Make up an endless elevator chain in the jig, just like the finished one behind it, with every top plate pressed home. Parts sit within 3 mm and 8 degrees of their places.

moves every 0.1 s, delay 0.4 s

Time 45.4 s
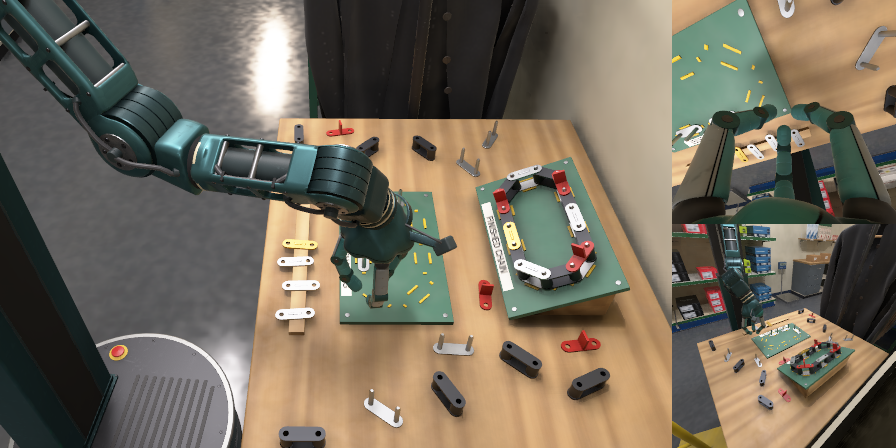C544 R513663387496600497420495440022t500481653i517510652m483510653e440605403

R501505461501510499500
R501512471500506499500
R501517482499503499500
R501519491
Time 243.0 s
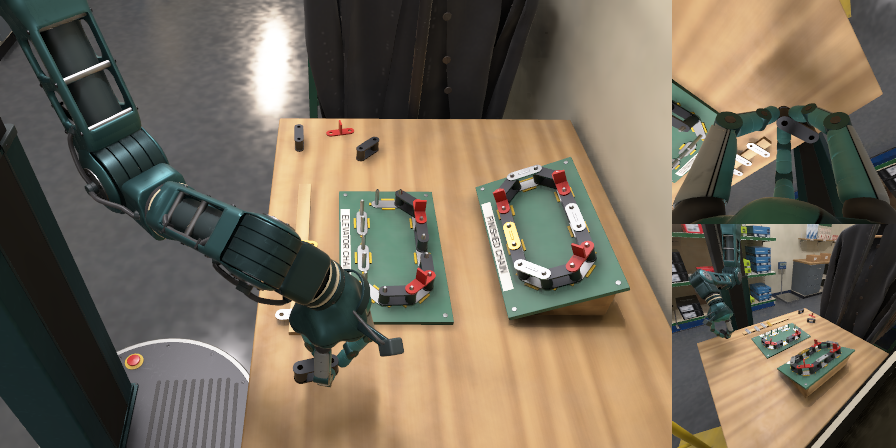C544 R499665361500600498406500466013t500485651i513508652m488507651e434617400

R505500522500484501500i487491493
R504500521500484500500i487491493
R504501521500484500500i487491493
R504500521500485500500i487491492m511494494
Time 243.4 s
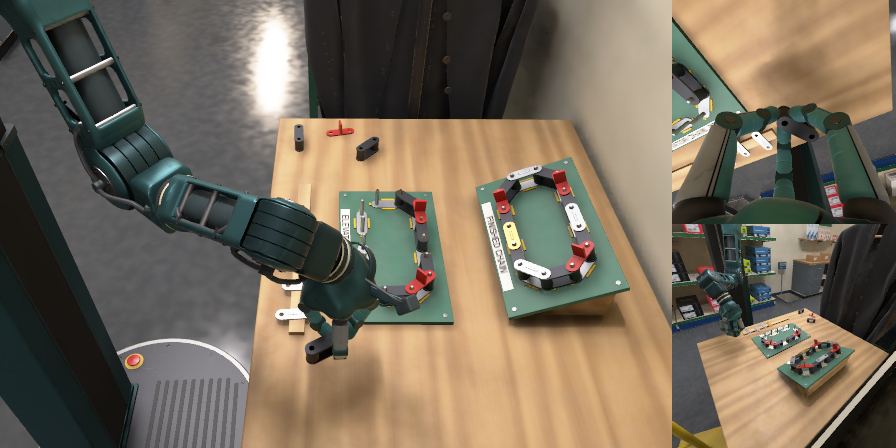C544 R502665371501600498417500445013t500485652i513508652m488507651e435617402

R504499521500485500500i487491492
R504499520500484500500i487490492
R505500521500484500500i487490492
R505499522500484501500i487490492
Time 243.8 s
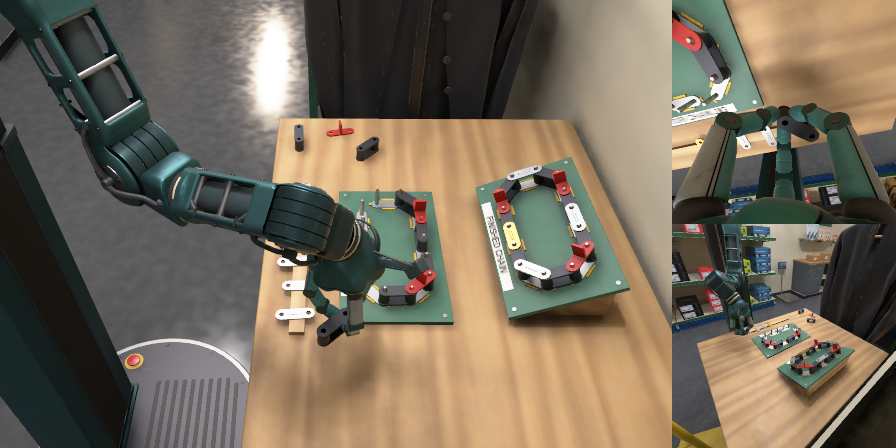C544 R504665380501600498432499426013t500485651i514508652m488507651e437617404

R505499523500484501500i487490492
R505499524500484500500i487490492
R505500525500484500500i487490492
R505499526500485500500i487490491
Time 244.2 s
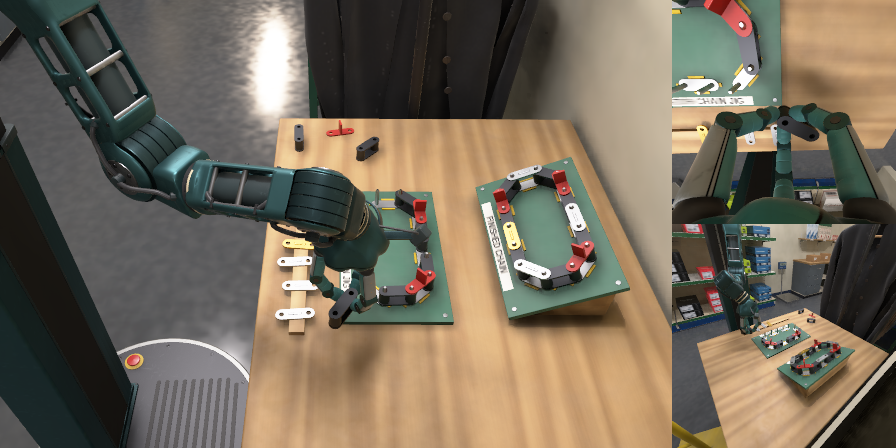C544 R506665389501600498452499413013t500485651i514508652m488507651e439617406

R506498527500485500500i487490491
R506499526500487500500i487490492
R506501523500489500500i487490492
R504503519500492501500i487490492
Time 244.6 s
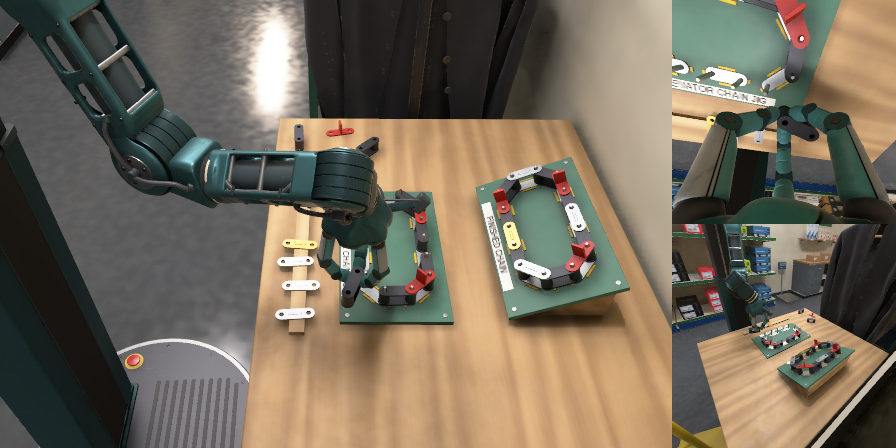C544 R509665399501600497474498404013t500485651i514508652m488507651e442616408

R503502515500494500500i487490492
R502502510500496500500i487490492
R501502506501498500500i487490492
R501502503i487489492
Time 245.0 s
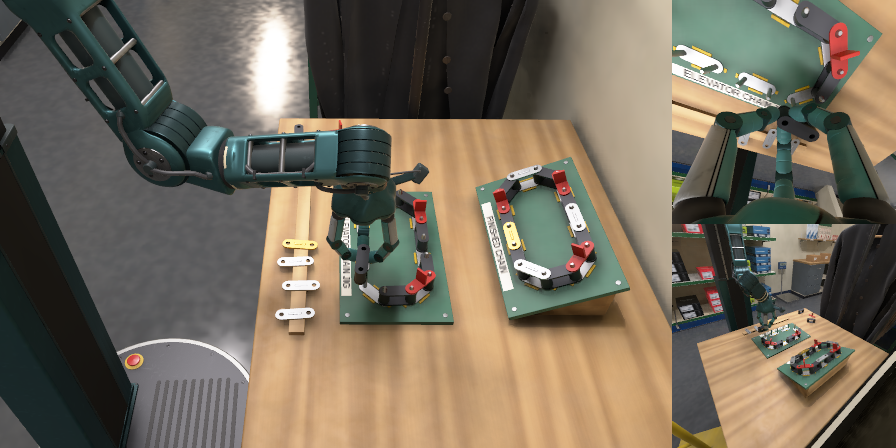C544 R511664409502600497491497400013t500485651i514508652m488507651e446615411

R500503501t501510495i487489492
Rt501510495i487489492
Rt501510495i487489492
Rt501510495i487489492m510495494
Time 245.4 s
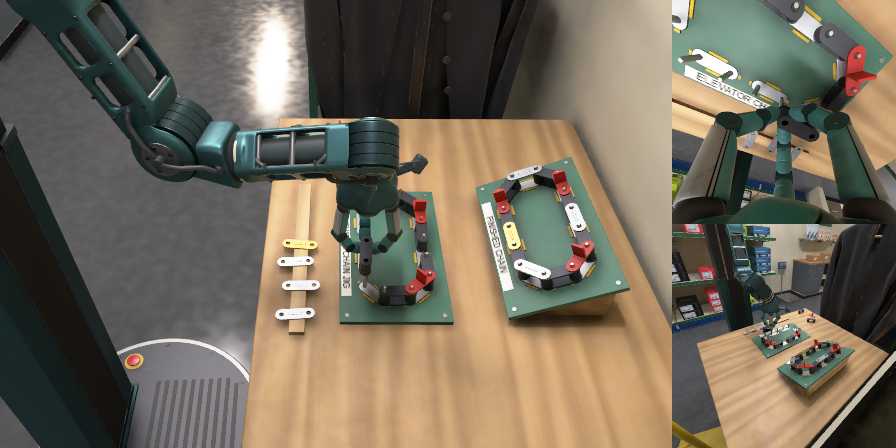C544 R512666415501600498500498400013t500485651i514508652m488507651e447615412

R500499500499499500500i487489492
Ri487489492
Rt501510495i487489492m510495495
Rt501510495i487489492m510495495
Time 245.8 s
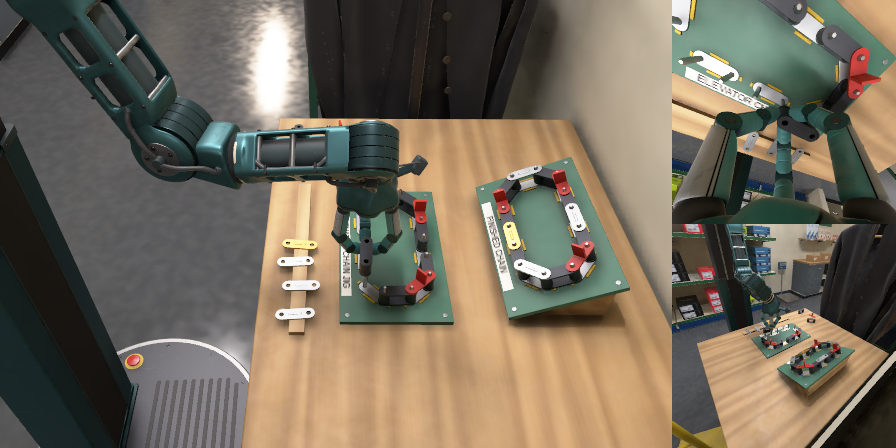C544 R512667415501600498500498400013t500485651i514508652m488507651e447615413

Rt501510495i487489492m510495495
Rt501510495i487489491
Rt501510495i487489491
Rt501510495i487489491
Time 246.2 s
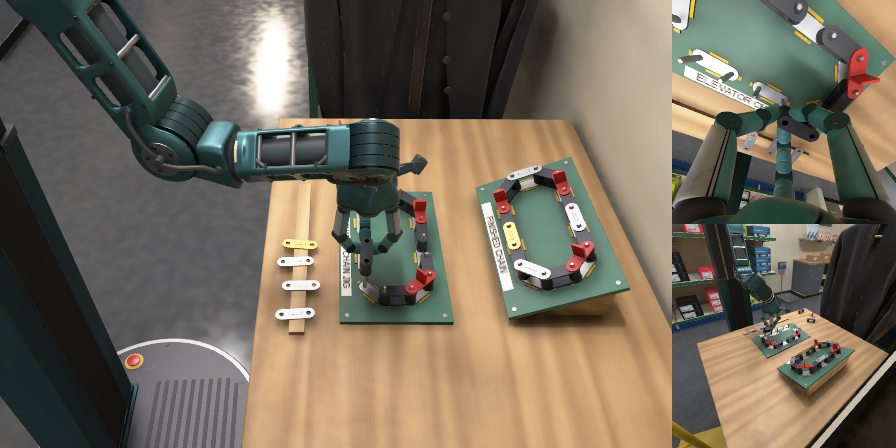C544 R512667415501600497501497400013t500485651i514508652m488507651e447615413

Rt501510495i487489492m510495495
Rt501510495i487489492m510495495
R499500500499499499500t501510495i487489492m510495495
R498500501499497499500t501510495i487488491
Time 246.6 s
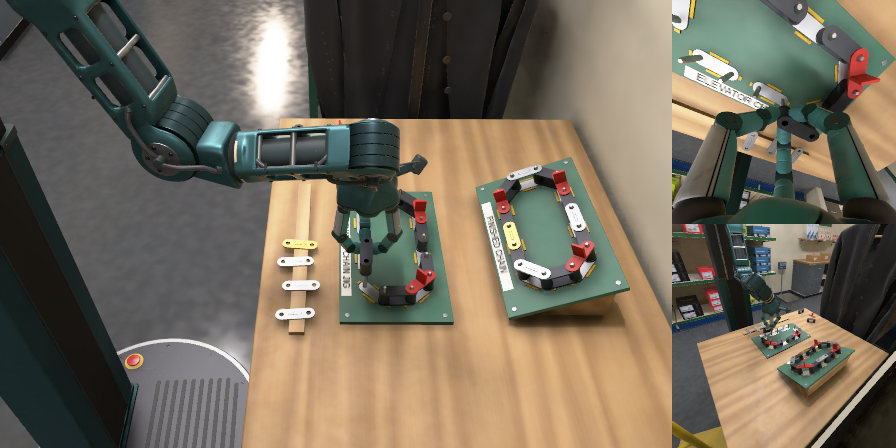C544 R512667415501600497501497400013t500485651i514508652m488507651e447614413

R498500502499497499500t501510495i487488491
R499500501498497500500t501510495i487488491
R500501500t501510495i487488491m510495495
R500501500t501510495i487488491m510495495
R500502500t501510495i487488491m510495495
R500502500t501510495i487488491m510495495
